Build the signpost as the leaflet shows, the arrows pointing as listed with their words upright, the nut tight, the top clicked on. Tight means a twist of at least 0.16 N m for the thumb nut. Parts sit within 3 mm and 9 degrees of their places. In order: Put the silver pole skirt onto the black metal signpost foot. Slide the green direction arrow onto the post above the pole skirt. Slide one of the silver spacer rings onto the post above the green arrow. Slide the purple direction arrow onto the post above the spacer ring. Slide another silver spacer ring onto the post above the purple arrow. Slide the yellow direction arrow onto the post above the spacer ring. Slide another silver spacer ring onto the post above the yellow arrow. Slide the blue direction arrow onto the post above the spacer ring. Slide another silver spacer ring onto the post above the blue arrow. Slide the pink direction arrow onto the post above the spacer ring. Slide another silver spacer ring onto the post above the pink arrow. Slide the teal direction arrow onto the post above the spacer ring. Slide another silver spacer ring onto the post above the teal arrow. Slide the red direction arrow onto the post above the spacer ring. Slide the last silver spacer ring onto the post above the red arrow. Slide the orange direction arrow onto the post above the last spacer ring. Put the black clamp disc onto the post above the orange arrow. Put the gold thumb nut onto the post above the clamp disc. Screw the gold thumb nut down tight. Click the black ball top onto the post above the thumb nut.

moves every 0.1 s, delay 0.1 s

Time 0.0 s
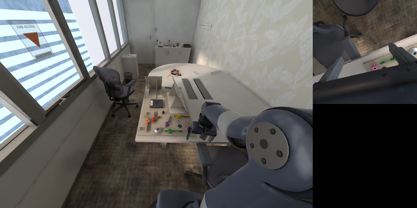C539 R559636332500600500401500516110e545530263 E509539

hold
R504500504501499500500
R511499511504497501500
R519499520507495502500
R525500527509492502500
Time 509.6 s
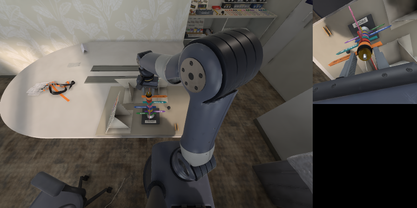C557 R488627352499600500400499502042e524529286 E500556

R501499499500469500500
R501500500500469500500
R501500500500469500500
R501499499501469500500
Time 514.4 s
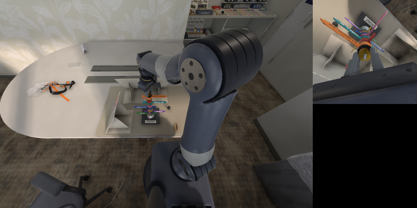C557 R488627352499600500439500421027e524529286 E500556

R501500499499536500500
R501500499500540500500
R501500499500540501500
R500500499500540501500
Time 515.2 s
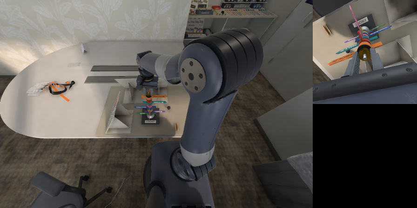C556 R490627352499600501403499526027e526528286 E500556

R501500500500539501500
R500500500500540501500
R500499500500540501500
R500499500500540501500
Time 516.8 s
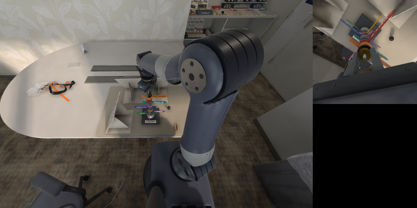C557 R488627352499600502558499582027e524528286 E500556

hold
hold
R501500499
hold
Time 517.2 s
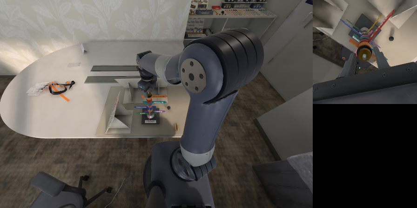C557 R488627352499600502558499582042e524528286 E500556

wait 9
R501500499500493500500
R501500499500481500500
R501499499500472500500
R501499500501470500500
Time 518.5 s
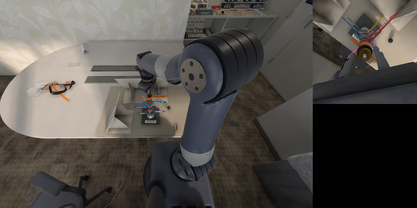C557 R488628352499600501541499591042e524528286 E500556

R501499500501470500500
R501500500500469500500
R500500499500469500500
R500500499500470500500
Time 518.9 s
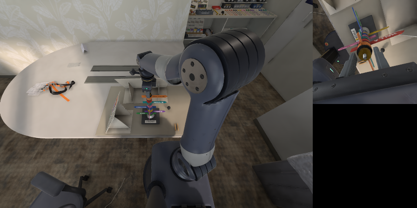C557 R488628352499600501496499600042e524528286 E500556

R501499499500469500500
R501499500500469500500
R501499500501469500500
R501500499501469500500
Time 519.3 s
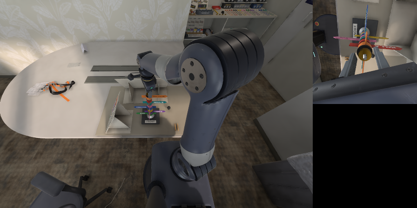C557 R488627352498600501451498587042e524528286 E500556

R501500499500470499500
R501499500500470499500
R501499500500469500500
R501499499500469500500
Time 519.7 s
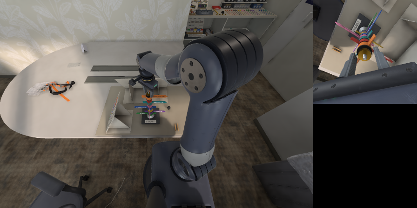C557 R488627352499600501417498556042e524529286 E500556

R501500500500469500500
R501500500501470500500
R501499499501470500500
R501499499500469500500
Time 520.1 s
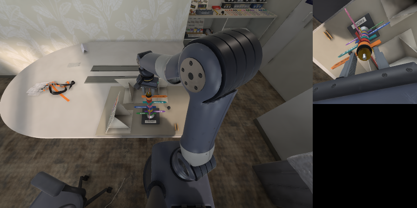C557 R488628352498600501401498513042e524529286 E500556

R501500499500469500500
R501500500500470500500
R501499499500470500500
R501499500500469499500
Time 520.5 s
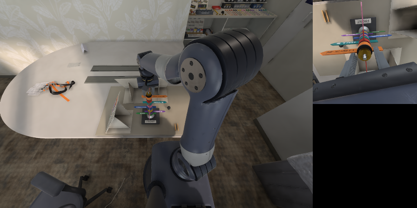C556 R490627352498600500405498468042e526528286 E500556

R501499500501470499500
R501500499501470500500
R501500499500469500500
R501499499500476500500
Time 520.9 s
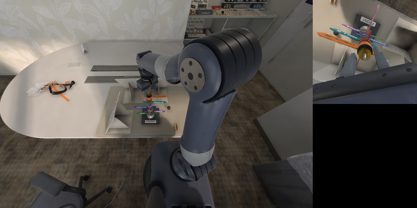C556 R490627352499600500430499429042e525528286 E500556

R501499500500489500500
hold
R501500499500500500500
hold
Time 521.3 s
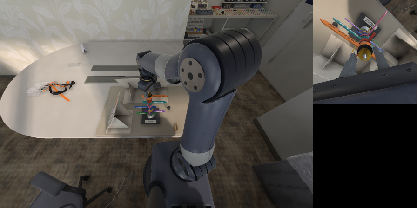C557 R488627352499600500442499418042e524529286 E500556

hold
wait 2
R501499500500500500497
hold
R501500499500500500497
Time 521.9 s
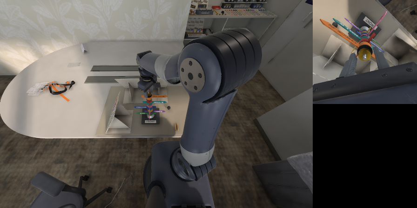C557 R488627352499600500442499418039e524529286 E500556

R501500499
R501499499500500500497
R501499500
R501499500500500500497
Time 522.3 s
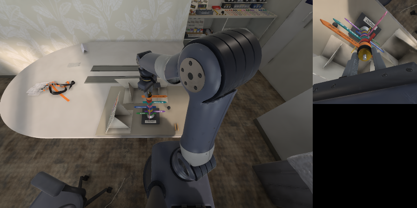C557 R488627352500600500442499418033e524529286 E500556

hold
R501500499500500501497
hold
R501500499500500500497
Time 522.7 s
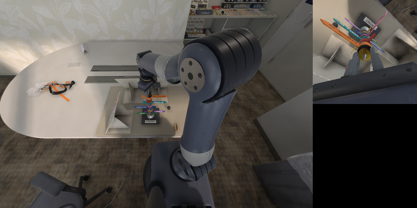C557 R488627352499600500442499418028e524529286 E500556

hold
R501500499500500500497
R501500499500500500497
R501500499500500500497
hold
R501499500500500500497
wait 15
R501499499500509500500
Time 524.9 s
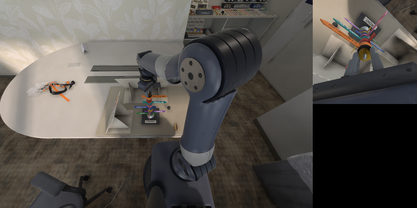C557 R488627352499600500442499418027e524529286 E500556

R501499499500525500500
R501499499500536500500
R500499499500539500500
R500499499500540501500
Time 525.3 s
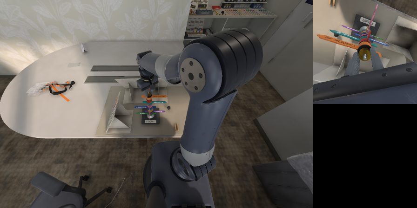C556 R490627352499600500412499453027e526528286 E500556

R500499499500539501500
R501499500499539501500
R501499500499540501500
R501499500500540501500
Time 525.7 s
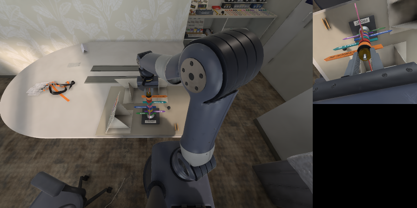C557 R488627352498600500401498511027e524529286 E500556

R501499500500540500500
R501499500500540501500
R501499500500540501500
R501499500500540501500
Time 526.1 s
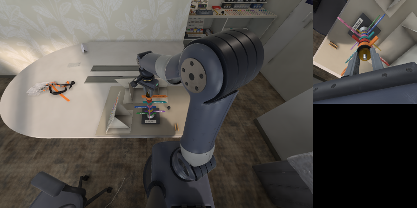C557 R488628352498600501424498565027e524529286 E500556

R501499500500539501500
R501499500500539501500
R501500500500540500500
R501500500500540500500
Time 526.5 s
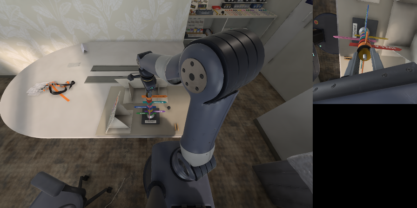C557 R488628352499600502474498597027e524528286 E500556

R501499500500540501500
R501499500499540501500
R501499500499540501500
R501499500500539500500
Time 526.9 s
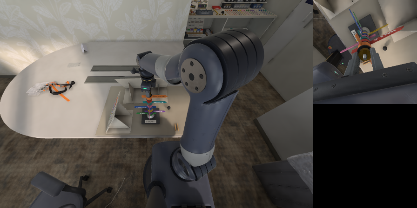C557 R488628352499600501533499594027e524529286 E500556

R501499499500531500500
R501499499500515500500
R501499499500504500500
hold
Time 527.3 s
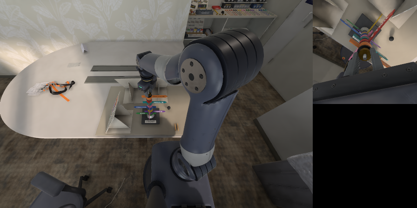C556 R490627352499600502558499581027e526528286 E500556

hold
R501499499500500500515
hold
hold
hold
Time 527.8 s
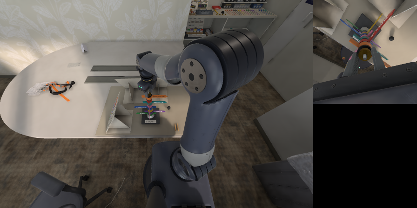C556 R490627352499600502558499581041e526528286 E500556

R501500500
hold
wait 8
R501499499500493500500
R501499499500481500500
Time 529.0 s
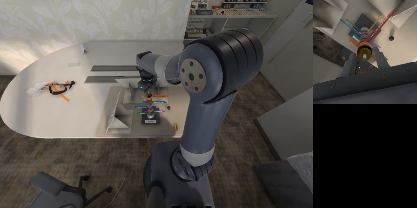C557 R488628352499600502555499584042e524529286 E500556

R501500500500472500500
R501500500500469500500
R501499499501469500500
R501499499501470500500
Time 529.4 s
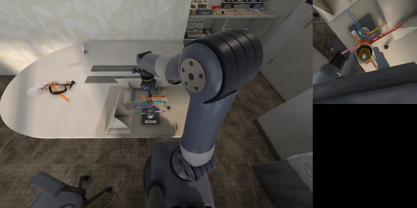C557 R488628352499600502513498599042e524528285 E500556

R501500499500470500500
R500500500500469500500
R500499500500469500500
R501499500500470500500
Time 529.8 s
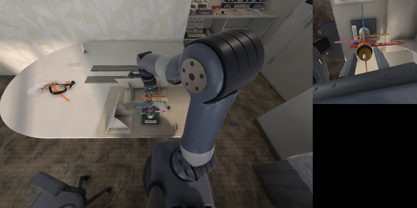C557 R488628352498600501467498595042e524528286 E500556

R502500500500470500500
R501500499501469500500
R501499499501469500500
R501499500500469500500
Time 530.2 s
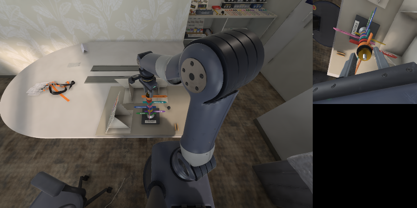C556 R490627352498600501429498570042e526528286 E500556

R501499500500470499500
R501500500500470499500
R501499499500469500500
R501500499500469500500
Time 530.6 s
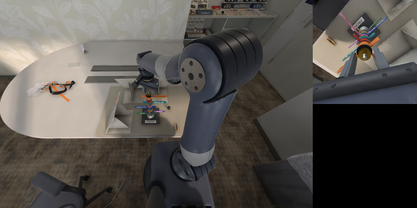C557 R488628352498600500405498530042e524529286 E500556

R501499499501469500500
R501500500501469500500
R501499500500469500500
R501500499500470500500
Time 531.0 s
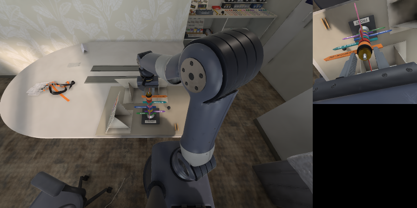C557 R488628352498600500401498484042e524529286 E500556

R501500499500470500500
R501499499500469500500
R501499499501469500500
R501499499501470500500
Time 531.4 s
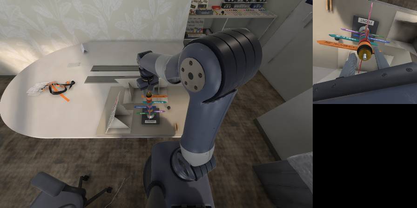C557 R488628352498600500419499442042e524529286 E500556

R501499499500469499500
R501500500500476499500
R501500500500489500500
hold
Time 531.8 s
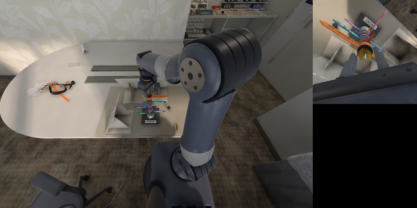C557 R488628352499600500442499418042e524529286 E500556

hold
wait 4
R501499499500500500497
hold
hold
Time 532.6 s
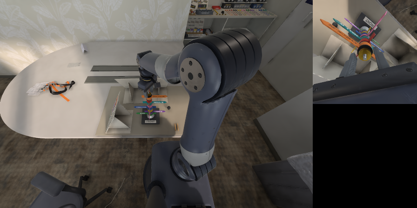C557 R488627352499600500442499418039e524529286 E500556

R501500500500500500497
hold
R501500500500500500497
hold
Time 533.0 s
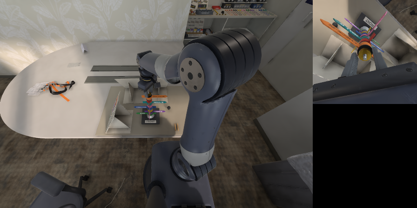C557 R488628352499600500442499418033e524529286 E500556

R501499499501500500497
hold
R501499499500500501497
hold
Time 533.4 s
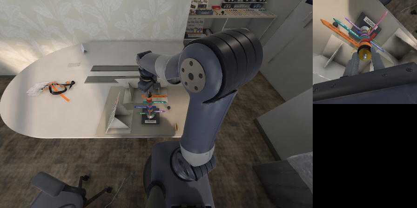C557 R488627352499600500442500418028e524529286 E500556

R501500500500500500497
hold
R501500500500500500497
R501500499500500500497
R501500499500500500497
hold
hold
R501500500500500500497
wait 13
R500500499500509500500
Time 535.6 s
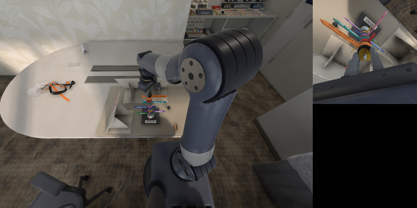C557 R488627352499600500442499418027e524529286 E500556

R500500499500525500500
R500500499499536500500
R501499499499540501500
R501499499500539501500
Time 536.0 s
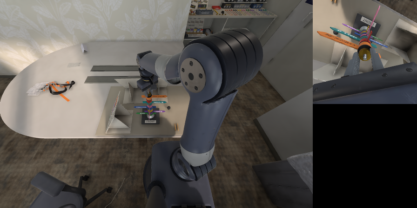C557 R488628352499600500415499447027e524529286 E500556

R501499499500539501500
R501499499499540501500
R501499499499540501500
R501499500500540501500
